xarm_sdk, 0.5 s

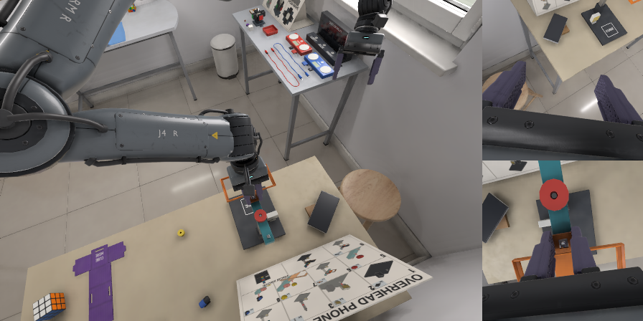R 271 -380 233, 24 -20 -95, -65 -76 0, 25. L 374 81 335, 15 -71 -69, -98 -21 0, 94. Base. Camera 407 -561 818, -34 39 -86, 85 51 -10
right.set_servo_cartesian([271.2, -380.1, 233.4, 179.9, -18.2, -40.8])
right.set_gripper_position(224)
left.set_servo_cartesian([373.6, 81.5, 334.5, -179.8, -46.6, -78.3])
left.set_gripper_position(850)
base.move(0.0, 0.0, 0.0)

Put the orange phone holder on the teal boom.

right.set_servo_cartesian([271.2, -380.0, 230.3, 179.9, -18.2, -40.8])
right.set_gripper_position(342)
left.set_servo_cartesian([373.5, 82.1, 334.4, -179.8, -46.6, -78.2])
base.move(-0.1, -0.2, 0.0)
